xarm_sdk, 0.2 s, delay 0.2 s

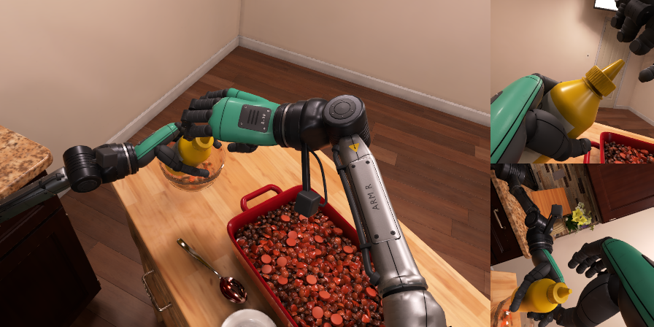R 532 -89 303, 33 56 -76, -45 80 39, 58, tips 15 10 124, 21 83 125, 4 84 125, -12 84 122, -27 86 109. L 583 -51 200, 37 -81 -45, -87 -13 -48, 35, tips 16 -16 126, 25 -75 127, 5 -56 117, -13 -56 117, -37 -79 112. Camera 171 -288 675, 65 25 -71, 44 -89 9
right.set_servo_cartesian([532.0, -89.4, 302.9, 153.0, 31.0, -165.4])
right.set_gripper_position(516)
right.move_thumb(14.8, 10.3, 124.3)
right.move_index(21.0, 83.3, 125.5)
right.move_middle(4.0, 83.7, 125.4)
right.move_ring(-12.5, 84.0, 121.7)
right.move_little(-27.5, 86.1, 109.0)
left.set_servo_cartesian([583.0, -50.7, 200.0, -133.4, -49.2, -120.0])
left.set_gripper_position(307)
left.move_thumb(16.3, -16.1, 126.0)
left.move_index(24.6, -75.4, 127.0)
left.move_middle(4.8, -56.1, 116.7)
left.move_ring(-13.1, -56.2, 116.5)
left.move_little(-36.6, -79.0, 111.9)

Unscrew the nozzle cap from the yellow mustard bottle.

right.set_servo_cartesian([533.3, -87.8, 298.0, 152.0, 31.0, -165.9])
right.set_gripper_position(518)
right.move_thumb(14.6, 9.8, 124.3)
right.move_index(21.0, 83.5, 125.5)
right.move_middle(4.0, 83.8, 125.4)
right.move_ring(-12.5, 84.5, 121.7)
right.move_little(-28.0, 85.9, 109.7)
left.set_servo_cartesian([581.2, -50.5, 201.4, -133.5, -49.1, -119.9])
left.set_gripper_position(169)
left.move_thumb(10.8, -39.0, 123.0)
left.move_index(24.8, -69.9, 126.8)
left.move_middle(4.7, -46.4, 109.0)
left.move_ring(-10.8, -45.8, 109.4)
left.move_little(-33.4, -72.0, 112.9)
